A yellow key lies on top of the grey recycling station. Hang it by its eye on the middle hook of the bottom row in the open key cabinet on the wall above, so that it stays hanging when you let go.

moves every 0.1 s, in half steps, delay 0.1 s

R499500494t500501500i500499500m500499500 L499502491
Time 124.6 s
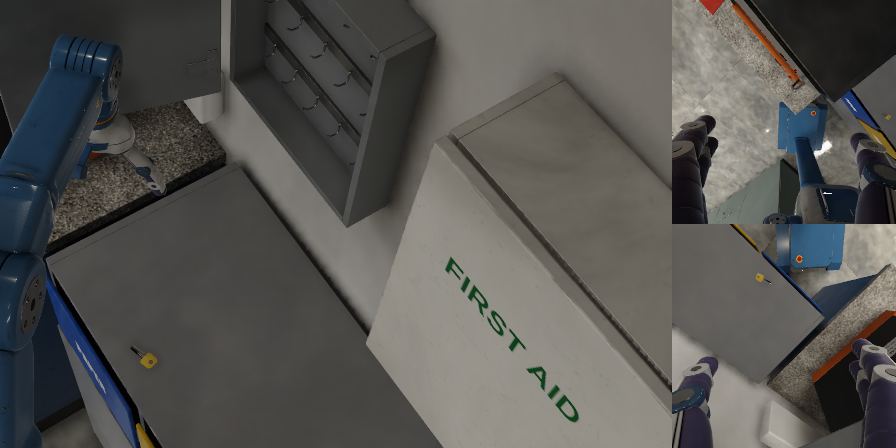C559 R450791434501600500401501517126t500425646i512574647m488574647e435723349 L339756453500600499599500483126t500575645i512426647m488426647e325726374

R501508490500494500500t500512500i500488500m500488500
R506528482500488500500
R511554472499478498500t500510499i500490499m500490499
R516572464499470498500t500507499i500490499m500490499
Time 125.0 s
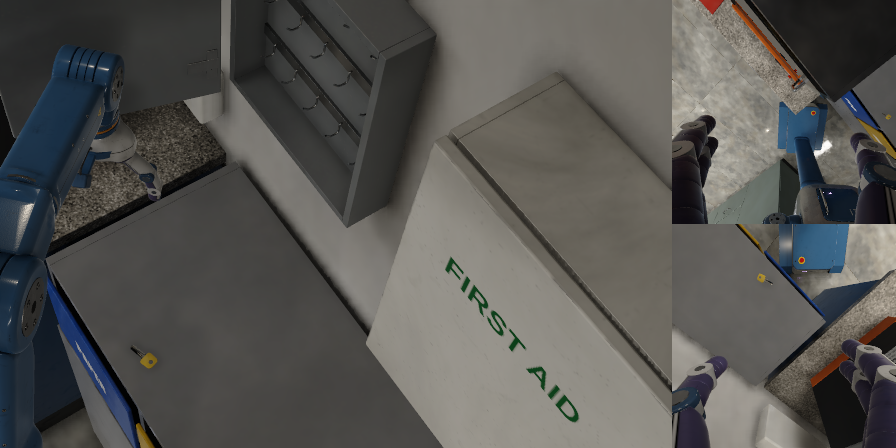C559 R450795432501600500401501511109t500436646i512562647m488562647e435722348 L339756454500600499599500483126t500575645i512426647m488426647e325726374

R517584459499464498500t500506500i500489500m500489500
R518586456500464500500t500506500i500488500m500488500
R517584455500464500500t500506500i500488500m500488500
R515584456499464498500t500507500i500488500m500488500
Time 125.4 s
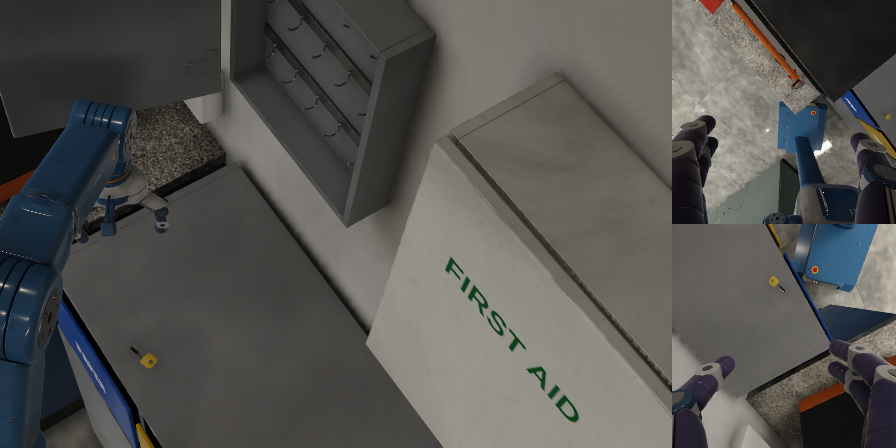C559 R454812425501600499401501486089t500443646i512550647m488550647e439722346 L339756453500600499599500483126t500575645i512426647m488426647e325726374

R514586454499462498500t500508500i500488500m500488500
R512582455499464498500t500509500i500488500m500488500
R510582456499464498500t500509500i500488500m500488500
R508582455499464498500t500509500i500488500m500488500
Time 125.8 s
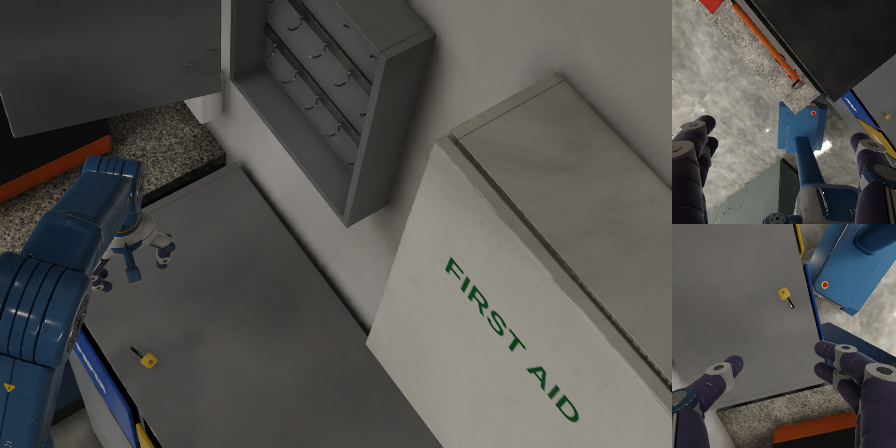C559 R457830416502600499408501460066t500453646i512536647m488536647e446723346 L339756453500600499599500483126t500575645i512426647m488426647e325726374

R506578456499464498500t500509500i500489500m500489500
R506576456499464498500t500511500i500495500m500495500
R506578456499464498500t500512500i500496500m500496500
R505576459499464498500t500512500
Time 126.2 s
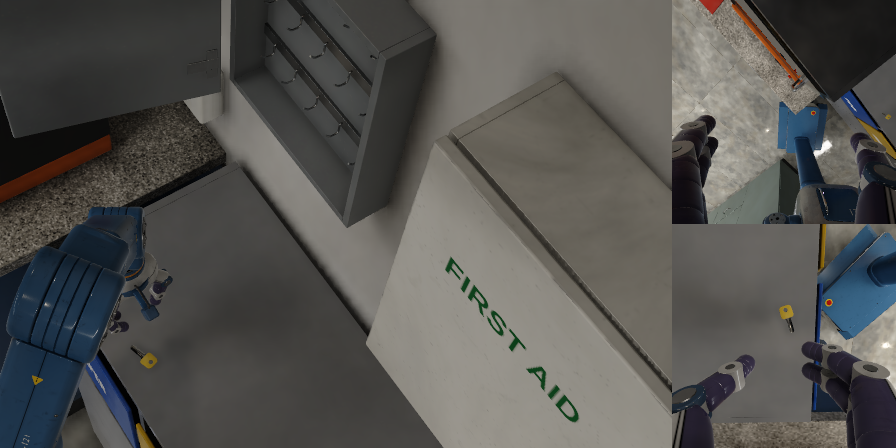C559 R458847408503600498422501437043t500465646i512525647m488525647e454727349 L339756453500600499599500483126t500575645i512426647m488426647e325726374

R505572462499470498500t500503499i500496499m500496499
R504568469500478500500t500513496i500488497m500488497
R502556477500486500500t500505499i500497499m500497499
R505542485t500513497i500493498m500493498
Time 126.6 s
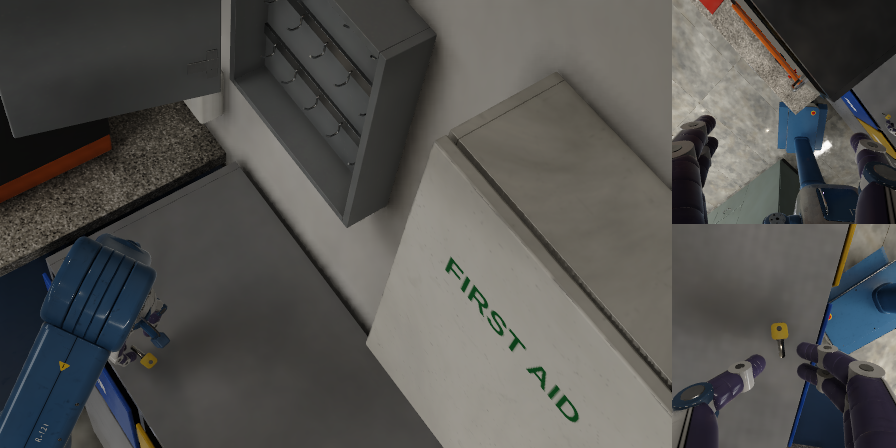C559 R458863402503600498436500423024t500477644i512518645m488518645e460733356 L339756453500600499599500483126t500575645i512426647m488426647e325726374

R505522490t500498502i500506502m500506502
hold
R504500491
hold
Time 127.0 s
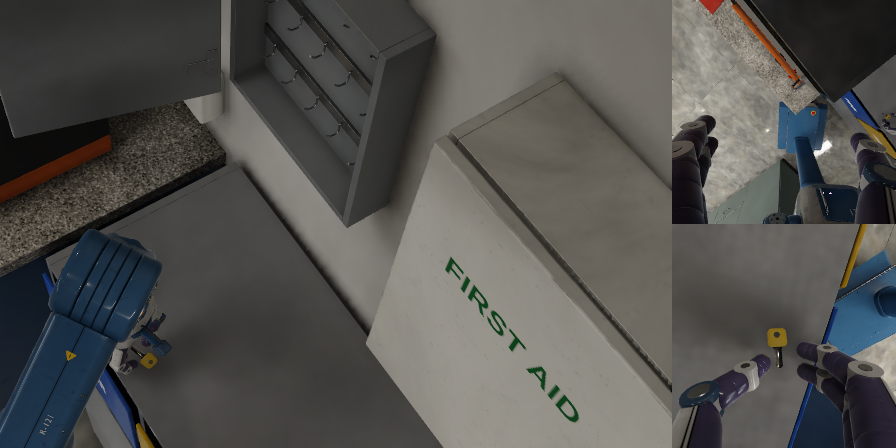C559 R458867402503600498437500422027t500478645i512521646m488521646e461736360 L339756453500600499599500483126t500575645i512426647m488426647e325726374

hold
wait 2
R506498491
hold
hold
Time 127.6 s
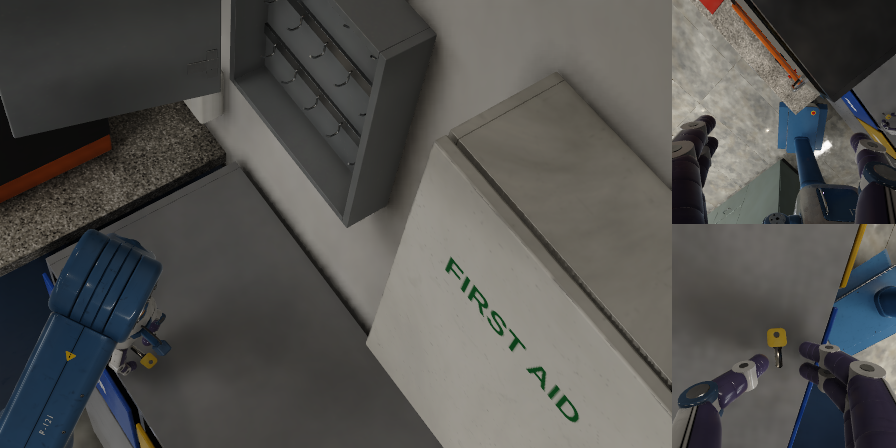C559 R458867402503600498437500422029t500477645i512523647m488523647e461736360 L339756453500600499599500483126t500575645i512426647m488426647e325726374

hold
R506500491
R509504492
R510508494
R510510494
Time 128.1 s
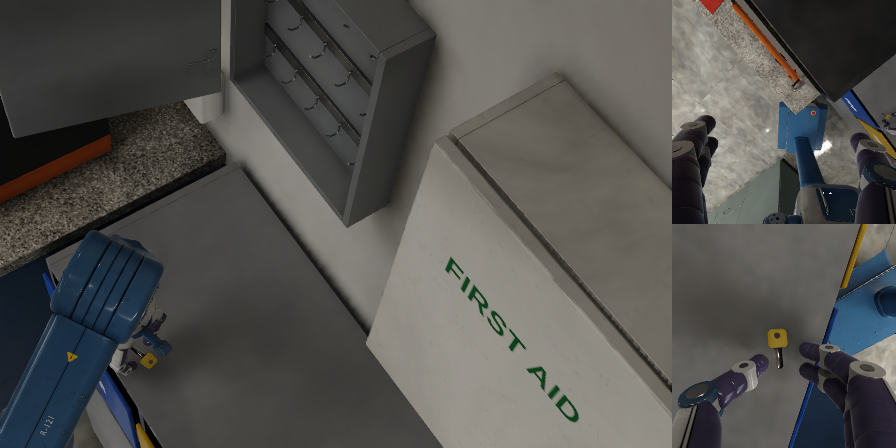C559 R458867402503600498437500422029t500477645i512523647m488523647e462737360 L339756453500600499599500483126t500575645i512426647m488426647e325726374

R510510494
R512510493
R509510492
R508510490501500497500
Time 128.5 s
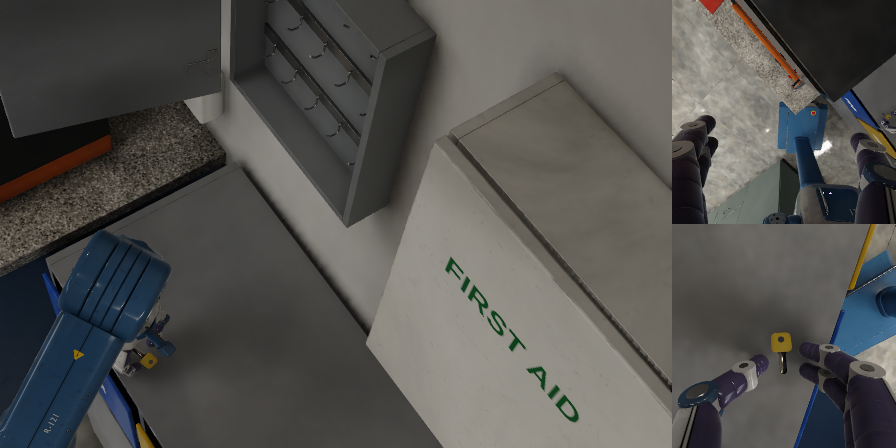C559 R459869402503600498437500422029t500476645i512523647m488523647e464739361 L339756453500600499599500483126t500575645i512426647m488426647e325726374

R506510491
R506510491
R506508491500500500500
R505508490
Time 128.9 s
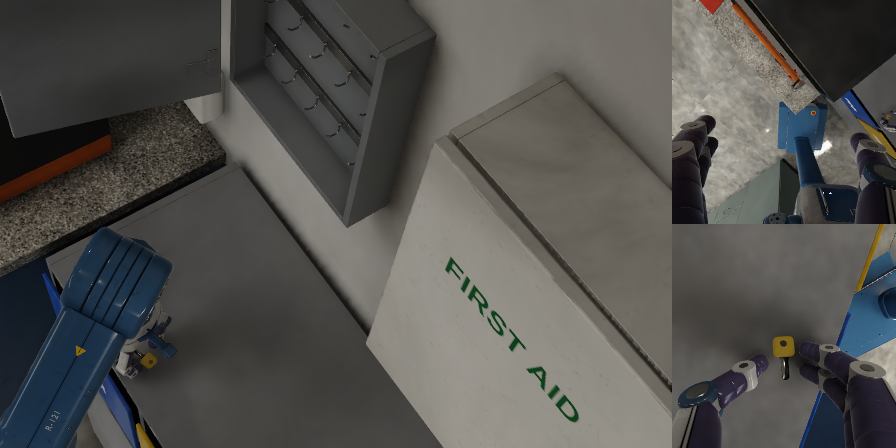C559 R460872403504600498438501422029t500476645i512523647m488523647e464740363 L339756453500600499599500483126t500575645i512426647m488426647e325726374

R505500490
hold
hold
hold
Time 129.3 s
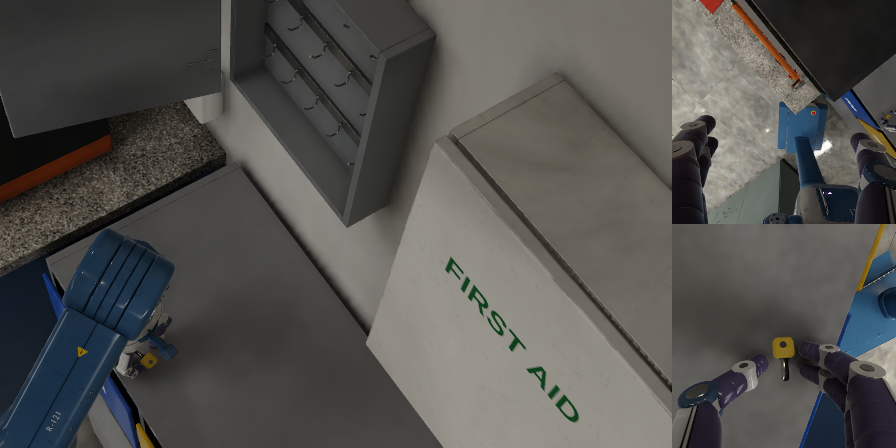C559 R460872403503600498438501422029t500476645i512523647m488523647e464740363 L339756453500600499599500483126t500575645i512426647m488426647e325726374

hold
hold
R504502491t500505500i500495500m500495500
R504504491
Rt500505500i500494500m500495500
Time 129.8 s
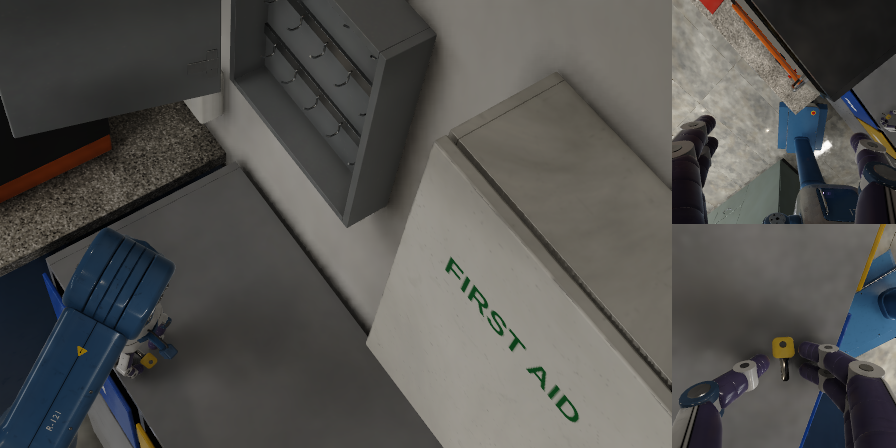C559 R460872402503600498438501422025t500479645i512521647m488521647e464740363 L339755453500600499599500483126t500575645i512426647m488426647e325726374

R506504491t500505500i500494500m500495500
Rt500505500i500494500m500495500
Rt500505500i500494500
Rt500505500i500494500m500496500
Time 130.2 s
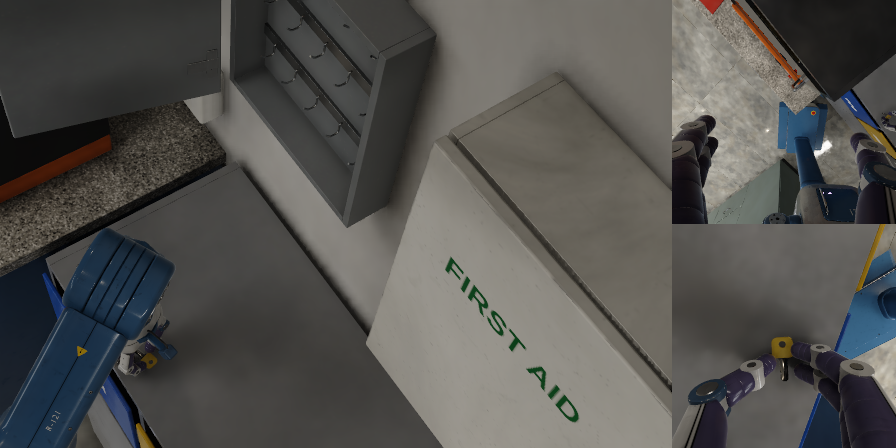C559 R460872402503600498438501422014t500485645i512514647m488517646e464740363 L339756453500600499599500483126t500575645i512426647m488426647e325726374

Rt500505500i500494500m500496500
Rt500505500i500497500m500496501
Rt500505500i500500499m500496500
Rt500500499i500500499m500495500
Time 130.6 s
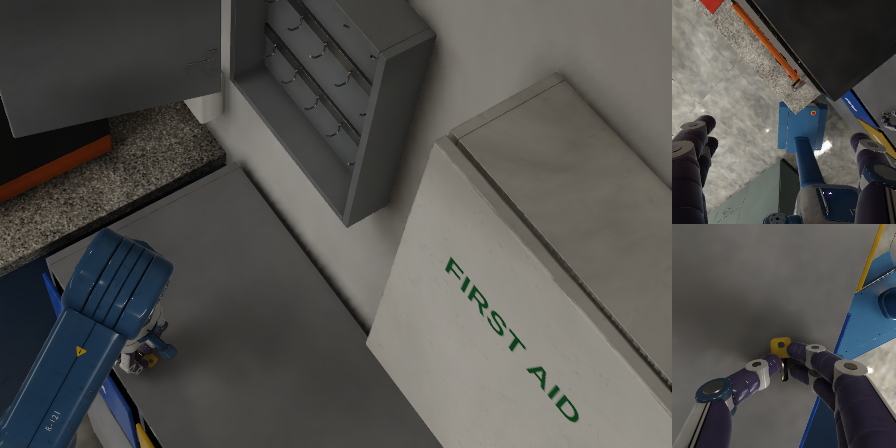C559 R460872402503600498438501422006t500489646i512511647m488512647e464740363 L339755453500600499599500483126t500575645i512426647m488426647e325726374

Rt500499500m500495500
Rm500495500
Rm500496500
Rt500503499i500497499m500499499
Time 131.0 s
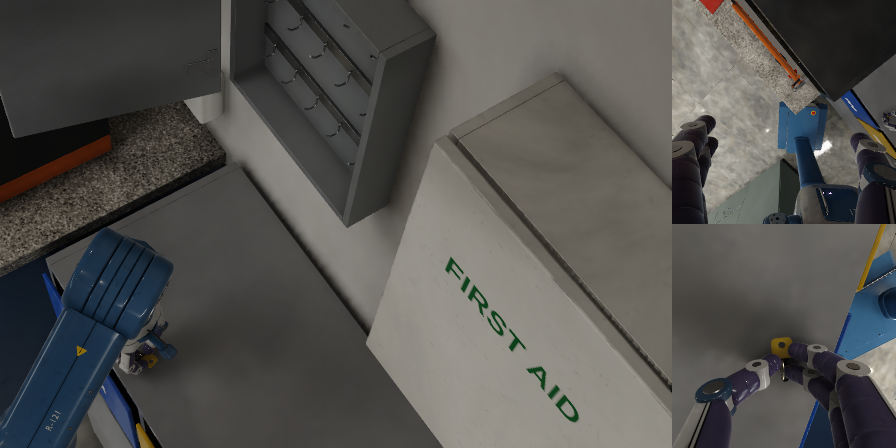C559 R460872402503600498438501422004t500489645i512512647m488507646e464740363 L339755453500600499599500483126t500575645i512426647m488426647e325726374

Rt500510496i500492497m500494497
Rt500516492i500487495m500490495
Rt500517491i500485493m500489494
Rt500517491
hold
Ri500485494m500489495
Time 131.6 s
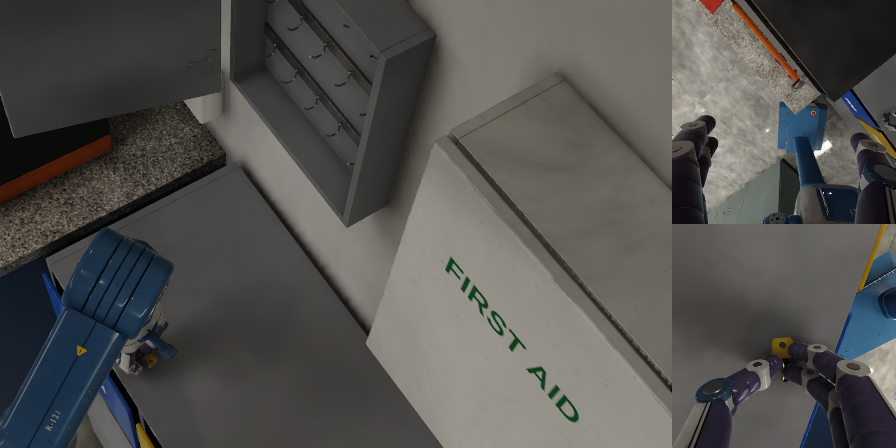C559 R460872403504600498438501422003t500489645i512512647m488506646e464740363 L339756453500600499599500483126t500575645i512426647m488426647e325726374

R505498490
R506488491499500498500
R509474495499494491500
R508464497499488484500
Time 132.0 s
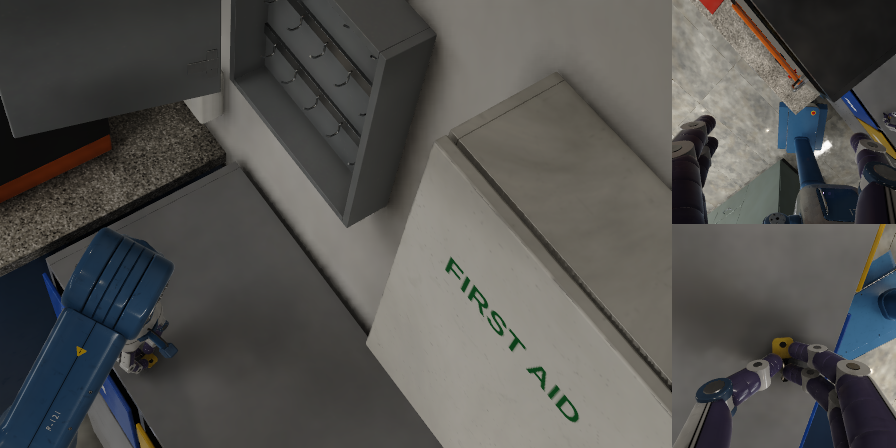C559 R460870403504600498438501421002t500490645i512512647m488506646e464740362 L339756454500600499599500483126t500575645i512426647m488426647e325726374

R510460501499482479500
R511462503500482477500
R510476501499488484500
hold
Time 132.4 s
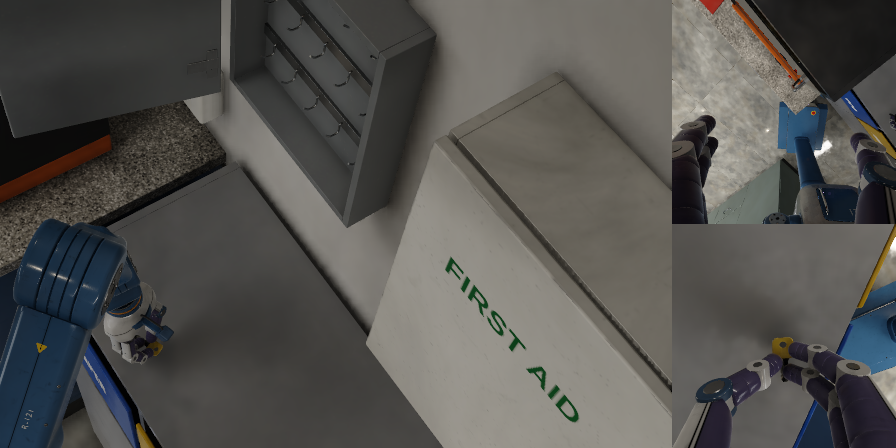C559 R462863404519598499449509415002t500490645i512512647m488506646e452734361 L339756453500600499599500483126t500575645i512426647m488426647e325726374

hold
hold
R503498493
hold
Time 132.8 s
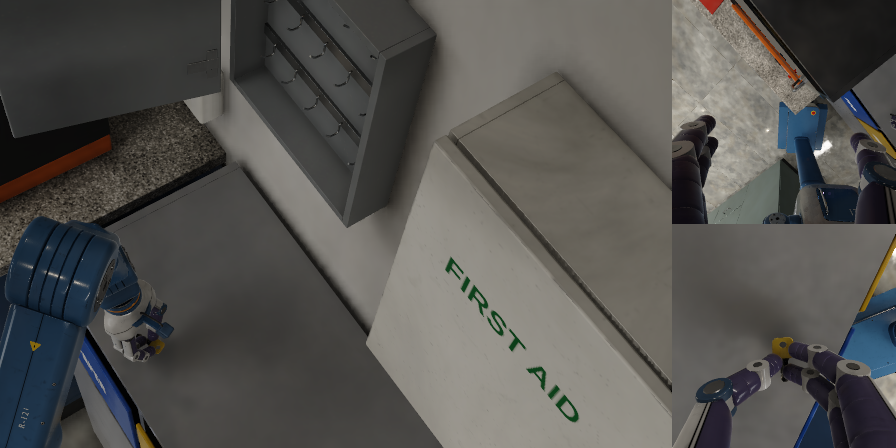C559 R462863405520598499449509414002t500490645i512512647m488506646e450733362 L339756453500600499599500483126t500575645i512426647m488426647e325726374

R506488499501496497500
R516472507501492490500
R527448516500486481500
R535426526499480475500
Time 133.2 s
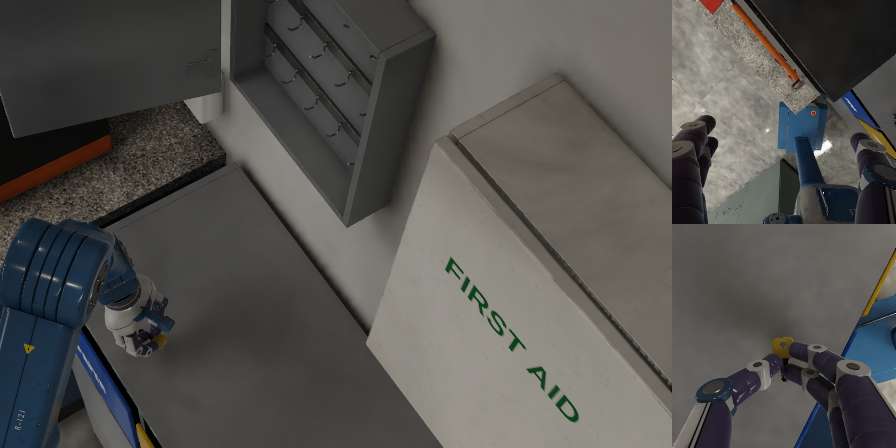C559 R464859406524597500453512412002t500490645i512512647m488506646e449732360 L339756453500600499599500483126t500575645i512426647m488426647e325726374

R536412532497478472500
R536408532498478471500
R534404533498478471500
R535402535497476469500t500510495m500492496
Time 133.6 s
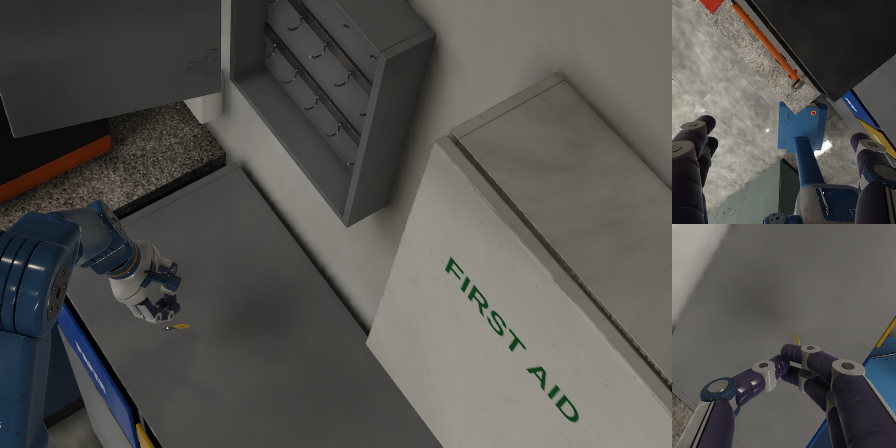C559 R472841413542591504471518406000t500497641i512504644m488503644e440726354 L339756453500600499599500483126t500575645i512426647m488426647e325726374

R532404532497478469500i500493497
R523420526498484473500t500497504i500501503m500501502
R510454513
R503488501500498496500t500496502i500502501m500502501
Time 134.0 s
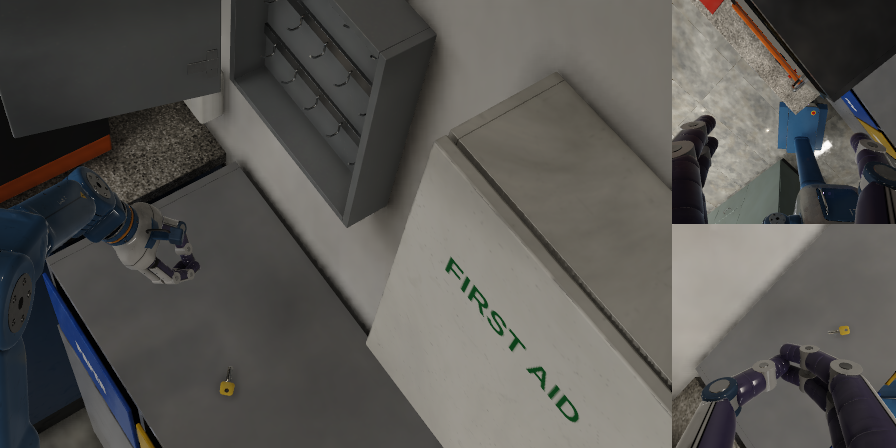C559 R478823420558581509487520403000t500496644i512505646m488504646e432723349 L339756453500600499599500483126t500575645i512426647m488426647e325726374

R501500497t500506497i500494497m500494497
Rt500512494i500490495m500489495
R504504491502506503500t500507496i500494497m500494497
R507510484504514507500t500494500i500507500m500507500
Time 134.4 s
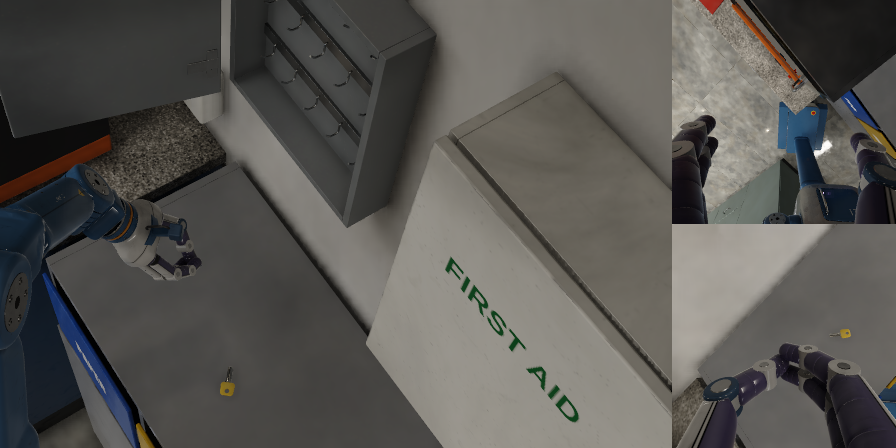C559 R478823420558581509487520403000t500497644i512503645m488502645e431723349 L339756453500600499599500483126t500575645i512426647m488426647e325726374

R514518477506522510500t500482502i500517501m500518501
R521524473507530512500t500480502i500519501m500520501
R523526469510534513500i500514501
R522526467511536514500m500507501
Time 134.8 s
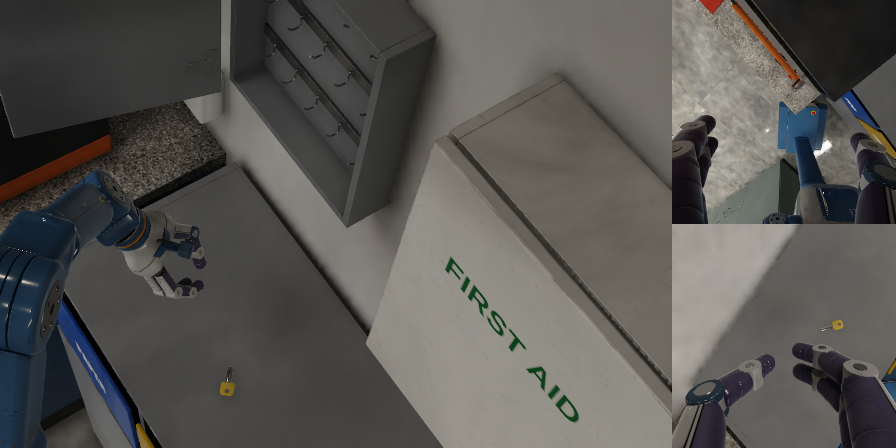C559 R481827416552585503469523408022t500480645i512518646m488518646e440723348 L339756453500600499599500483126t500575645i512426647m488426647e325726374

R521526466509536515500
R521526466508536514500
R521526466508536514500
R520528464508536514500
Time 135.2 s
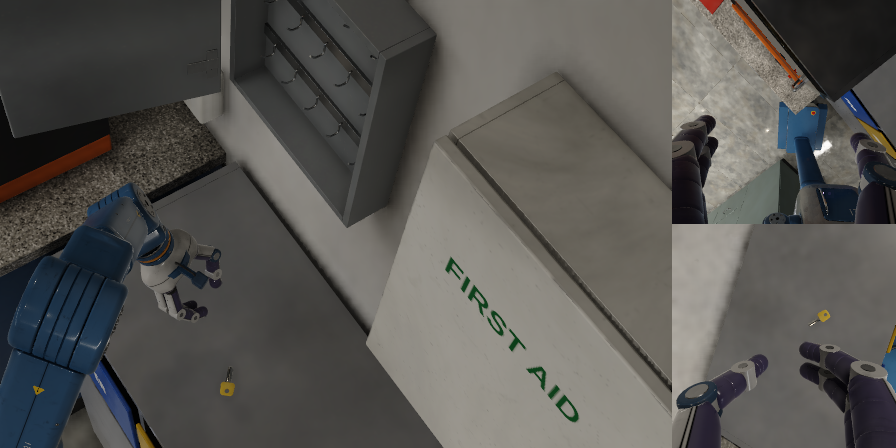C559 R485833410543590497444524421030t500476645i512523646m488523647e455726346 L339756453500600499599500483126t500575645i512426647m488426647e325726374

R518526465508536514500
R518526465508536514500
R518526465508536514500
R518526465507536512500
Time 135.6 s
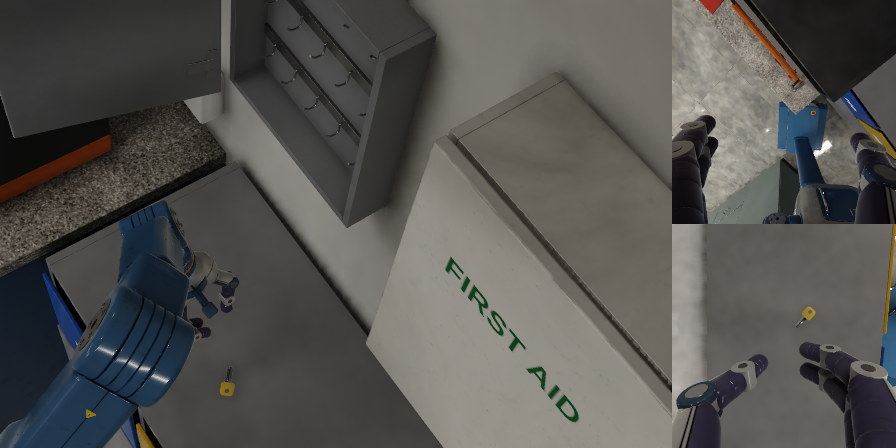C559 R488840405532595494424522439030t500476645i512523646m488523647e471732341 L339756453500600499599500483126t500575645i512426647m488426647e325726374

R520526464507538512500
R518526465507538512500
R518528465506536513500
R517530463506536513500
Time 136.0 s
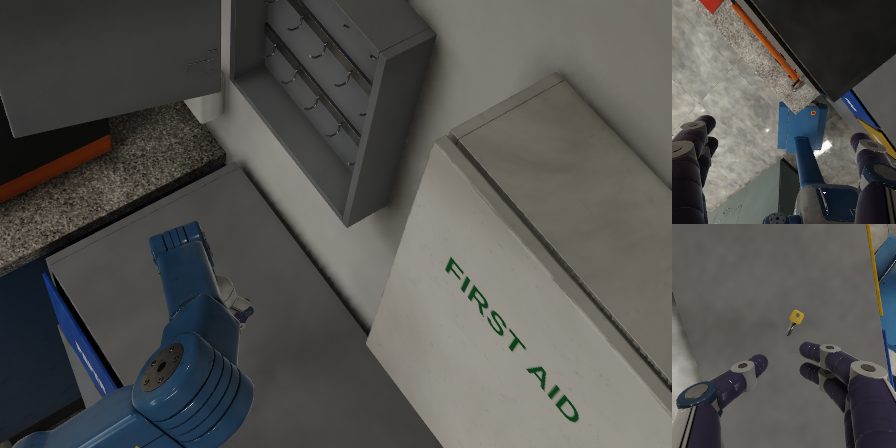C559 R491846400521598493409517462030t500476645i512523646m488523647e486741333 L339756453500600499599500483126t500575645i512426647m488426647e325726374

R516532464506538513500
R516534464506538513500
R516536464504536514500
R515540463503536512500
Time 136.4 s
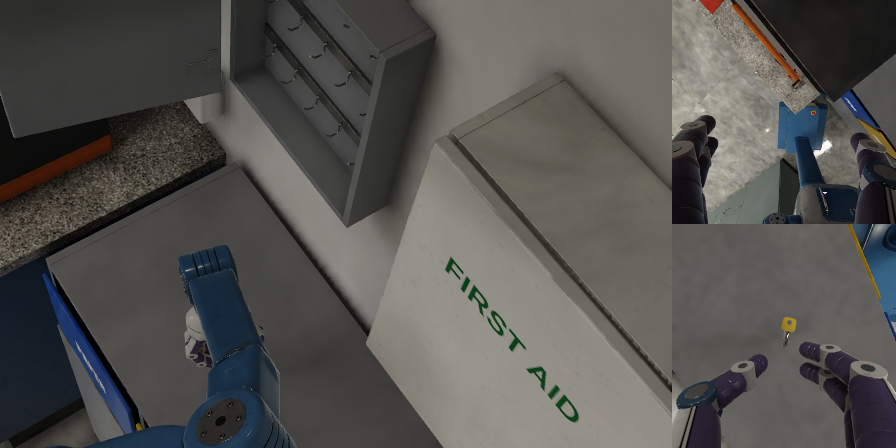C559 R494853396510599494401509488030t500476645i512523646m488523647e499756324 L339756453500600499599500483126t500575645i512426647m488426647e325726374

R511546465502534511500
R510552466501530509500
R507548470499518506500
R505534474499508503500
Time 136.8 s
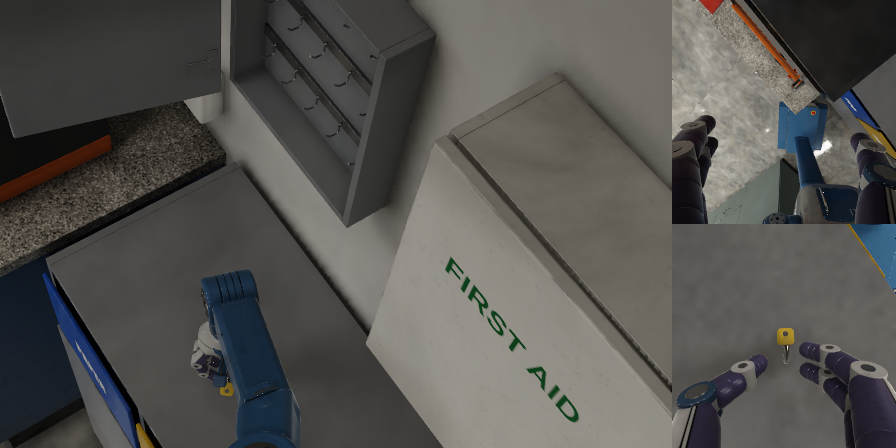C559 R495863393501600495401501510030t500476645i512523646m488523647e507773318 L339756453500600499599500483126t500575645i512426647m488426647e325726374

R502516477
hold
R502496477
hold
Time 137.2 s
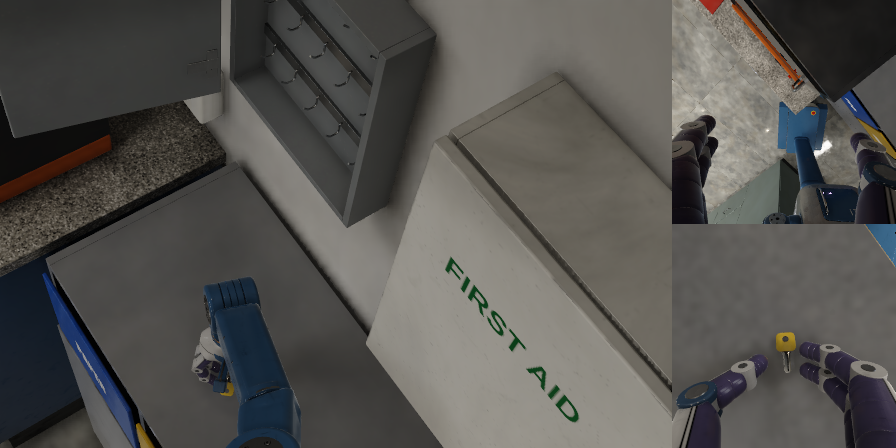C559 R495867393501600495401501512030t500476645i512523646m488523647e507774319 L339756453500600499599500483126t500575645i512426647m488426647e325726374

hold
R502494477
hold
R501492476
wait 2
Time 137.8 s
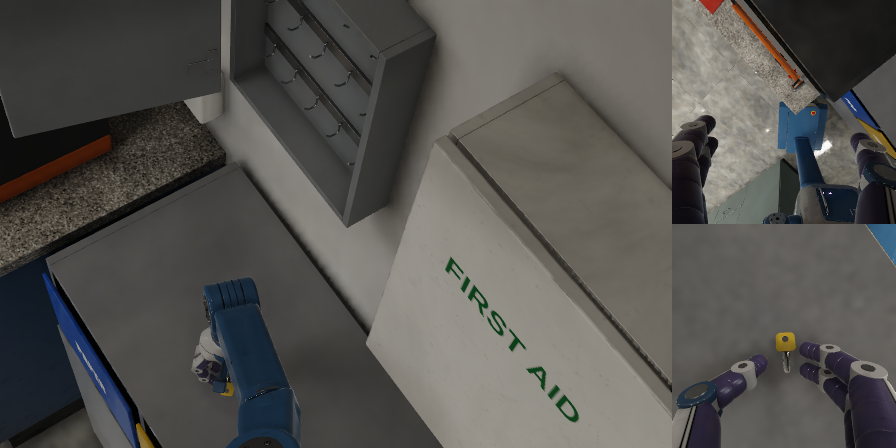C559 R495867393501600495401501512030t500476645i512523646m488523647e507774319 L339756453500600499599500483126t500575645i512426647m488426647e325726374

R501496476
R501498476
R501502476
R501506476501500502500
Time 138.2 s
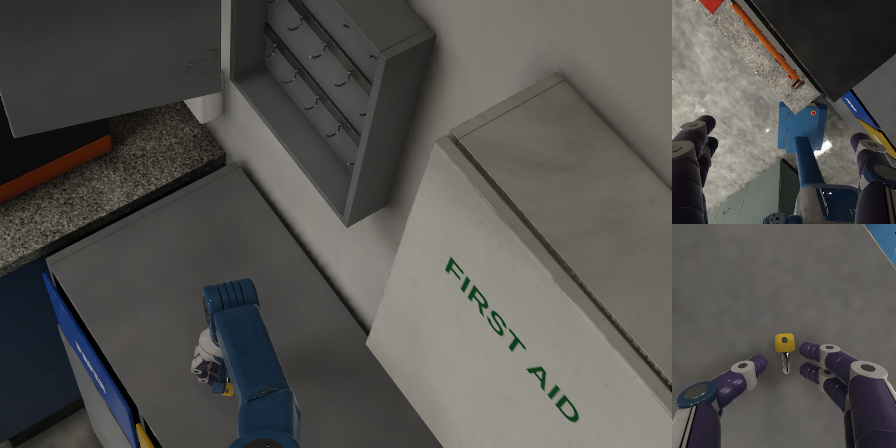C559 R495868393501600495401501512030t500476645i512523646m488523647e507775319 L339756453500600499599500483126t500575645i512426647m488426647e325726374

R501508476
R501506476
R503504475
R502504477
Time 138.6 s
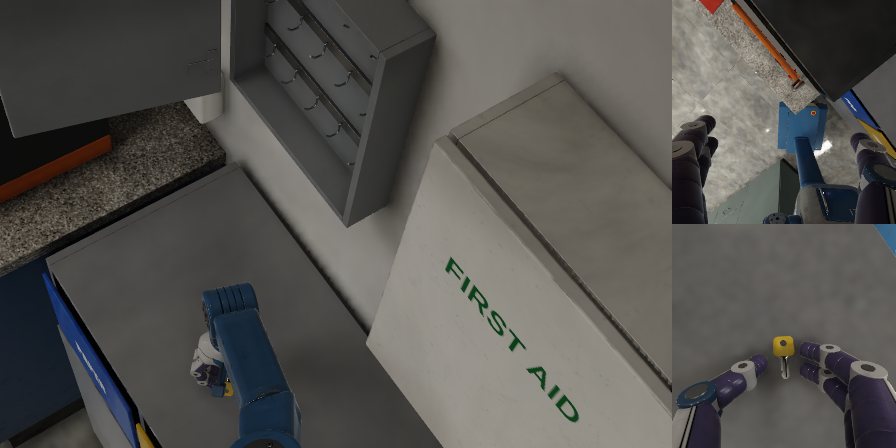C559 R495870393500600496401501512030t500476645i512523646m488523647e507776319 L339755453500600499599500483126t500575645i512426647m488426647e325726374

R502504477
R502504477
R502494477498500501500
hold
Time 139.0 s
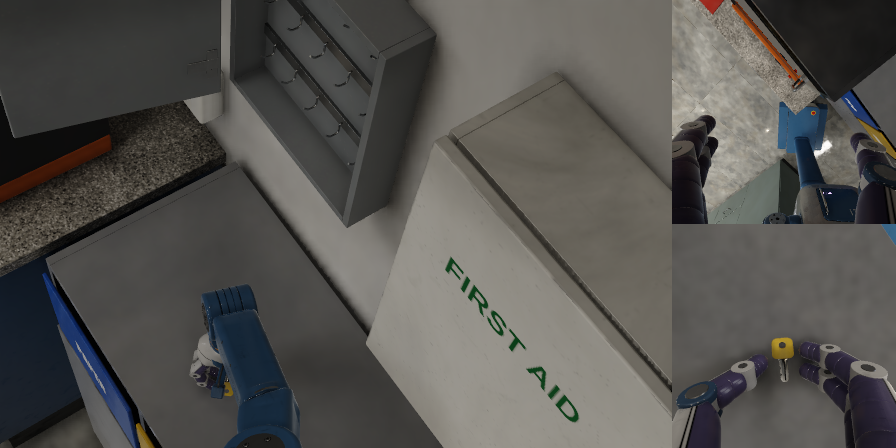C559 R494872393500600496401501512030t500476645i512523646m488522646e507775320 L339756453500600499599500483126t500575645i512426647m488426647e325726374

R505494478m500501500
hold
R502494477500500500500
R502494477
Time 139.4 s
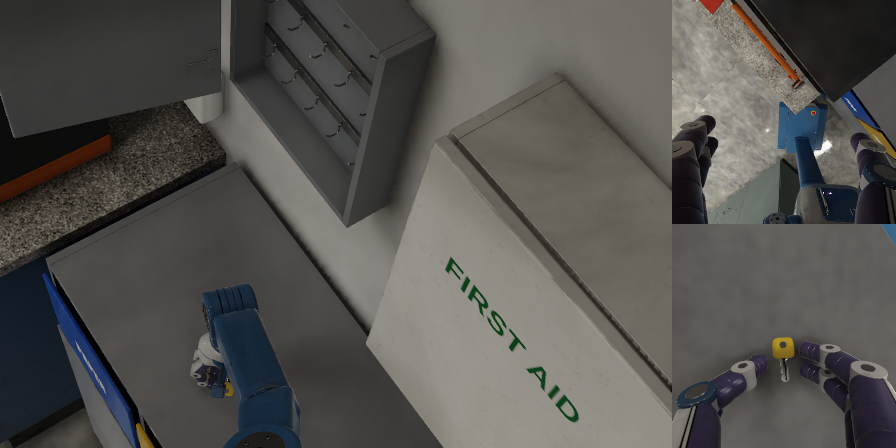C559 R495872393500600496401501511030t500476645i512523646m488523646e507774320 L339756453500600499599500483126t500575645i512426647m488426647e325726374

Rt500501500i500499500m500499500
R504496476t500505500i500496500m500495500
R504500476
Rt500504500i500496500m500495500
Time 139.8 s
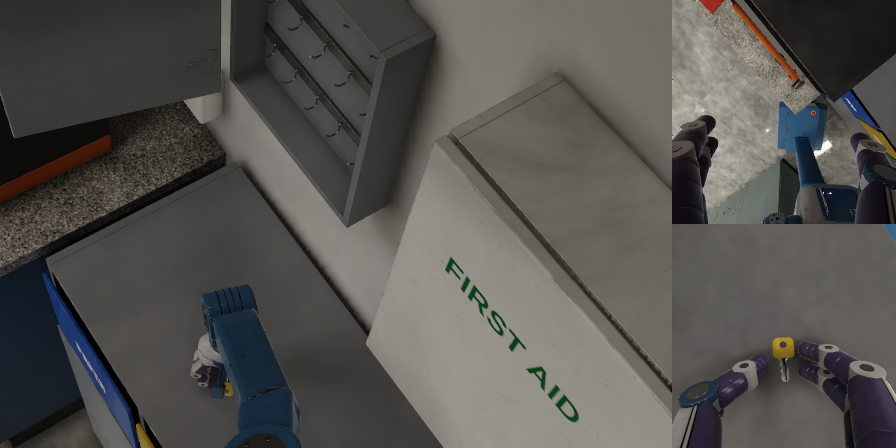C559 R495872393501600496401501511026t500478645i512521646m488521646e507775320 L339756453500600499599500483126t500575645i512426647m488426647e325726374

Rt500504500i500496500m500496500
Rt500504500i500496500m500496500
Rt500504500i500496500m500496500
Rt500504500i500496500
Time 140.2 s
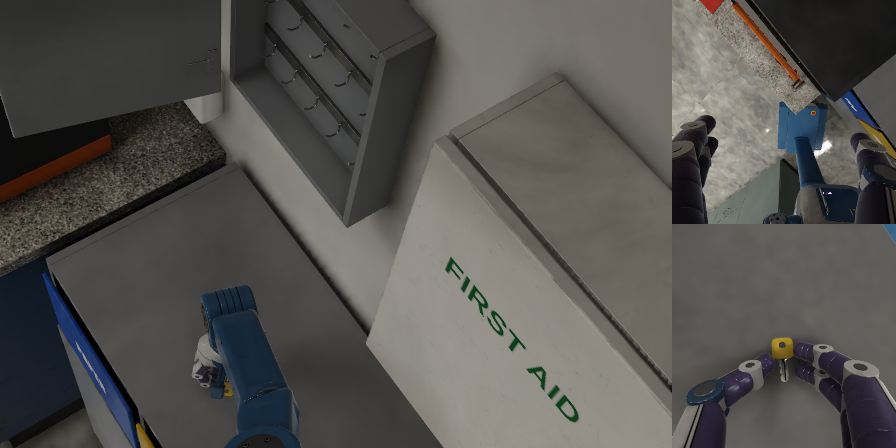C559 R495872393501600496401501511017t500483645i512516646m488517646e507775320 L339756453500600499599500483126t500575645i512426647m488426647e325726374

Rt500504500i500496500m500496500
Rt500504500i500496500m500497501
Rt500504500i500495500m500497501
Rt500504500i500501500m500496501
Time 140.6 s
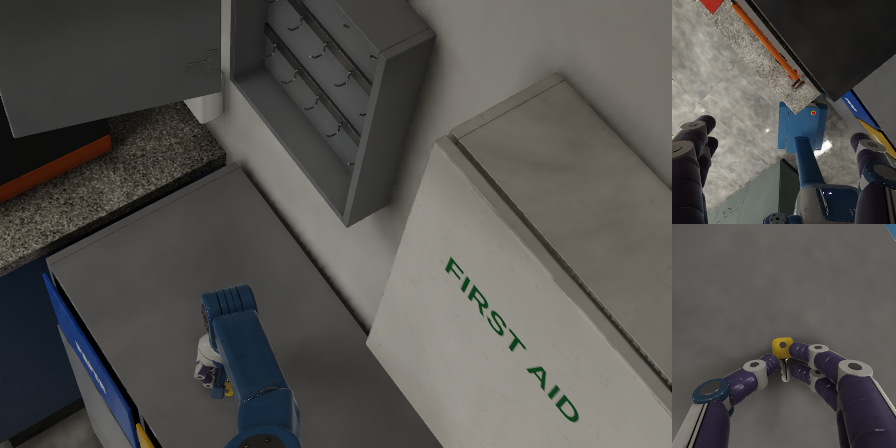C559 R495872393501600496401501511009t500487645i512513647m488513646e507775320 L339756453500600499599500483126t500575645i512426647m488426647e325726374

Rt500504500i500501500m500496500
Rt500499500m500495500
Rm500495500
Rt500498500m500496500
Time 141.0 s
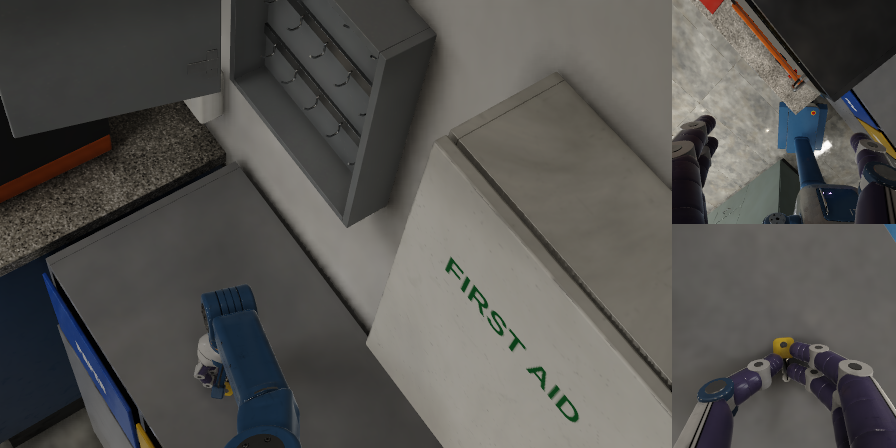C559 R495872393501600496401501511004t500490645i512513647m488509646e507775320 L339756453500600499599500483126t500575645i512426647m488426647e325726374

Rm500496501
Rt500506498i500494498m500497499
Rt500513495i500489496m500492496
Rt500518491i500486494m500489493
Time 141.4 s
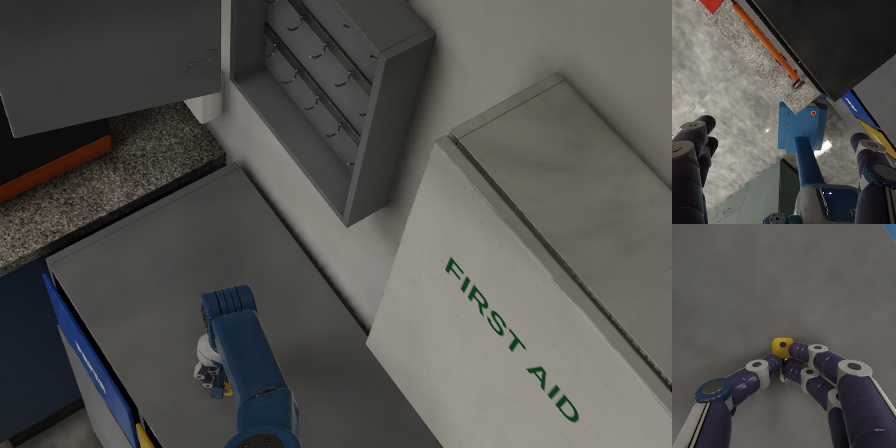C559 R495872393501600496401501511003t500489645i512512647m488506646e507775320 L339756453500600499599500483126t500575645i512426647m488426647e325726374

Rm500489494
hold
R502494477
R502488477
R503476479499496498500
R505464481497488495500
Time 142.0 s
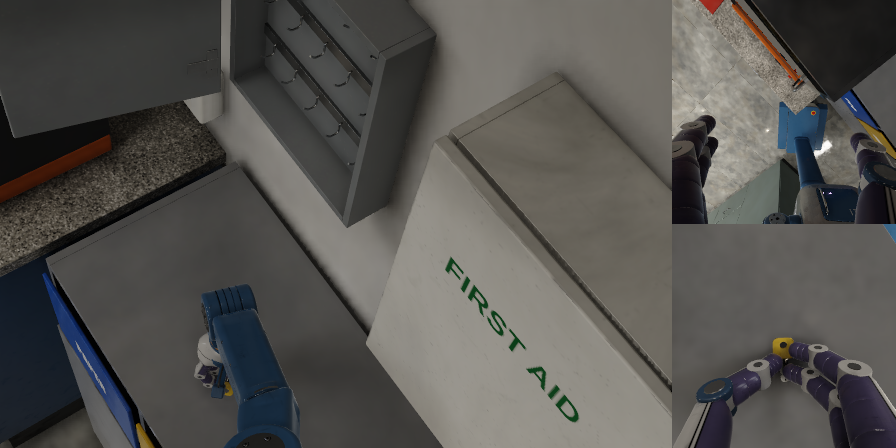C559 R495871393501600496401501511002t500490645i512513647m488506646e507775320 L339756453500600499599500483126t500575645i512426647m488426647e325726374

R504456483494480490500
R502456487492474486500
R502466487493478488500
R503482486
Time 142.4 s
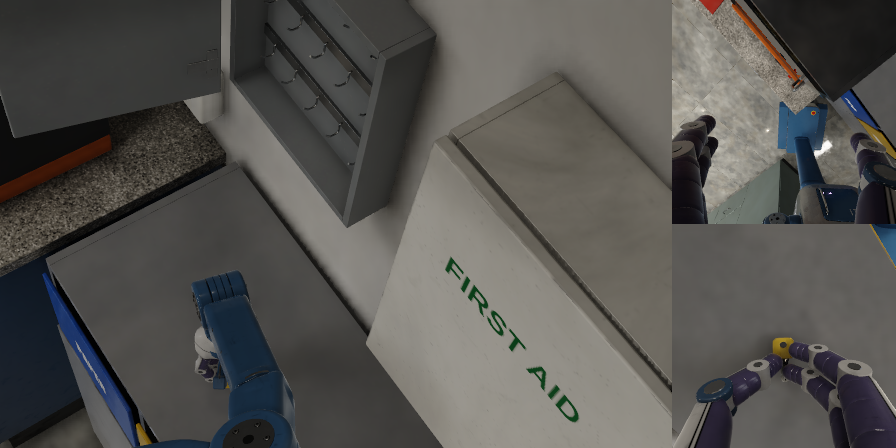C559 R495864394508599494400508499002t500490645i512513647m488506646e504766323 L339755453500600499599500483126t500575645i512426647m488426647e325726374

hold
hold
hold
hold
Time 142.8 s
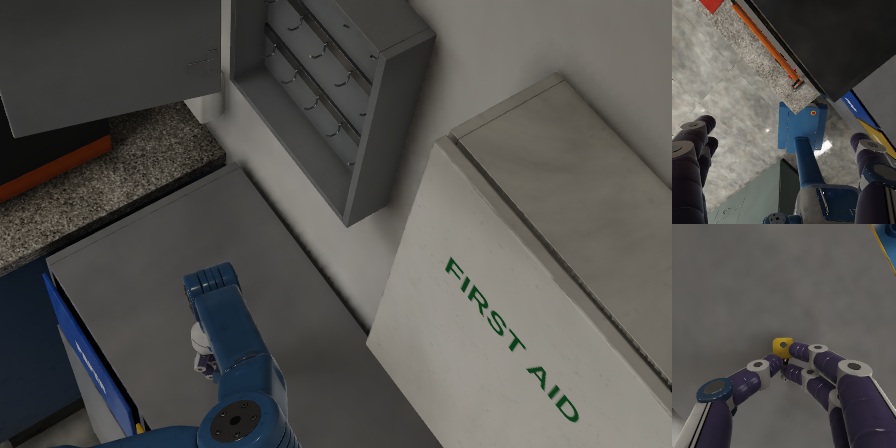C559 R495862394512599493401511494002t500490645i512513647m488506646e502762325 L339756453500600499599500483126t500575645i512426647m488426647e325726374

R503484486496494498500
R505470492493486493500
R506454501492478486500
R506444506489472483500
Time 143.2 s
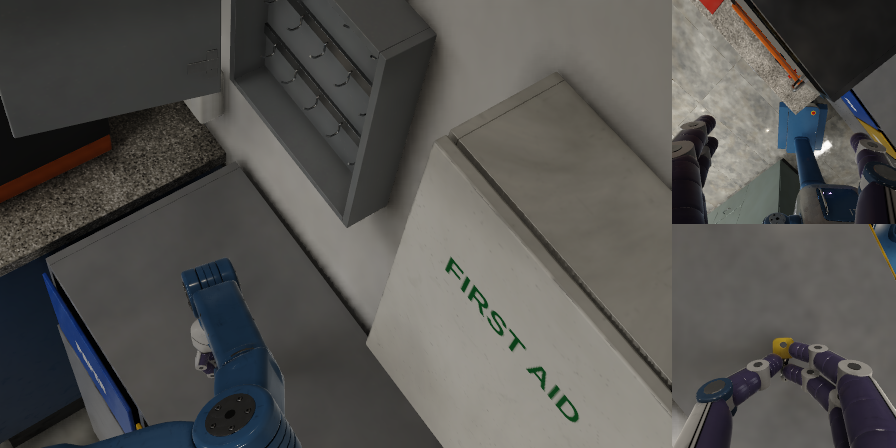C559 R496860395514599492402513489002t500490645i512513647m488506646e500759327 L339756453500600499599500483126t500575645i512426647m488426647e325726374

R505438509488468481500
R503436512488468481500
R503436517489470483500
R504434518489470483500
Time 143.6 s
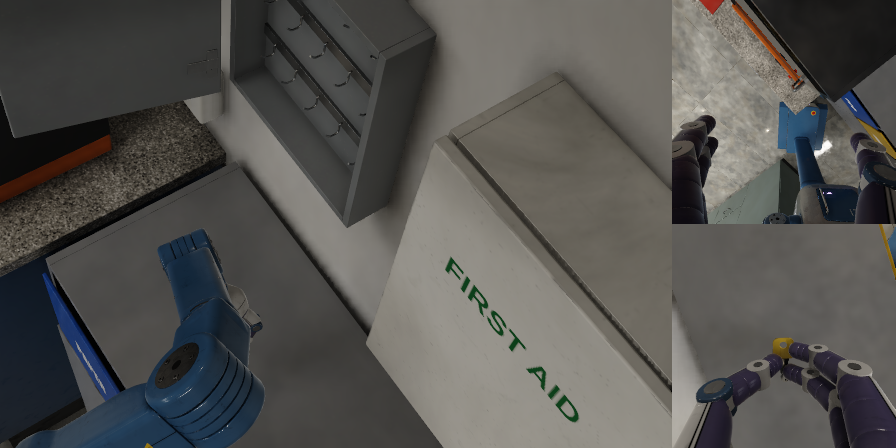C559 R497848399530595489409525466002t500490645i512513647m488506646e487743335 L339756453500600499599500483126t500575645i512426647m488426647e325726374

R503432520488468481500
R499432522489470479500
R498430523489470479500
R498430523487470480500
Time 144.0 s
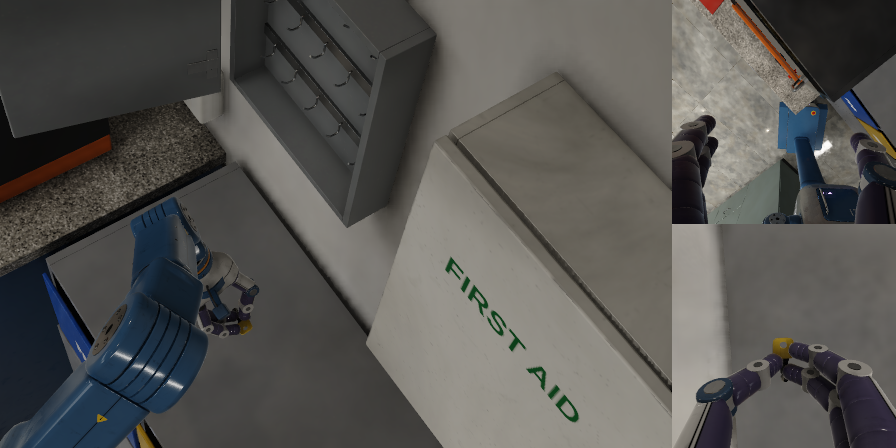C559 R497834405545589490423533445002t500490645i512513647m488506646e472732341 L339756453500600499599500483126t500575645i512426647m488426647e325726374

R498430523487470480500
R498428523487470480500
R496428524487472480500
R494428525487472480500
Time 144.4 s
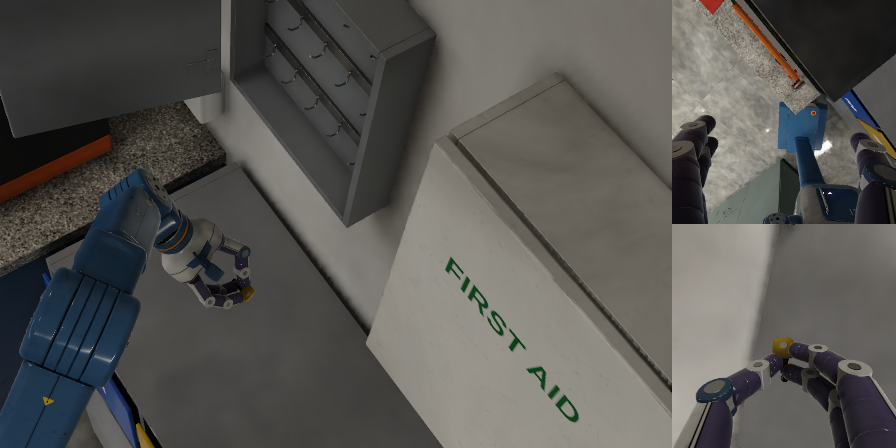C559 R496820411559580494442537427002t500490645i512513647m488506646e456725343 L339756453500600499599500483126t500575645i512426647m488426647e325726374

R494430525487472480500
R494428528486470478500
R495430526485472479500
R495430529485472479500
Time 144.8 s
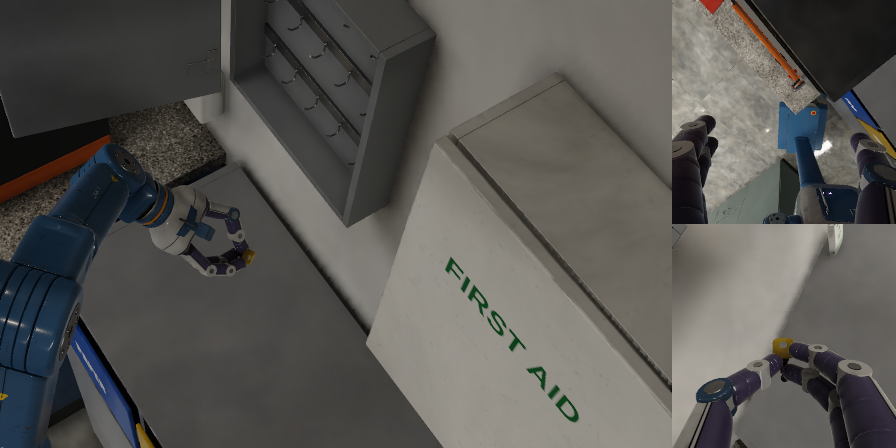C559 R495805417571570500464537414002t500490645i512513647m488506646e443722343 L339756453500600499599500483126t500575645i512426647m488426647e325726374

R496434528486472481500
R497432530485470479500
R497434530485470479500
R498438532485470479500
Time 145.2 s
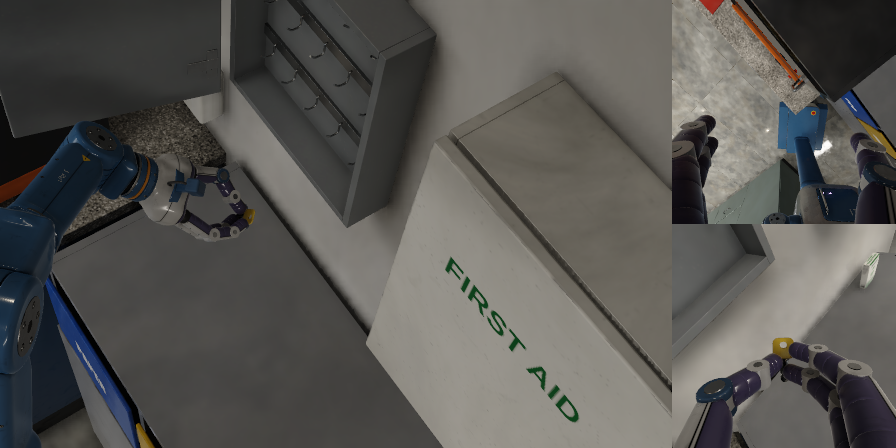C559 R494791424580560508488530405002t500490645i512513647m488506646e435720342 L339756453500600499599500483126t500575645i512426647m488426647e325726374

R501442532486472481500
R505446535486472481500
R510450536486470481500
R513454539486468481500
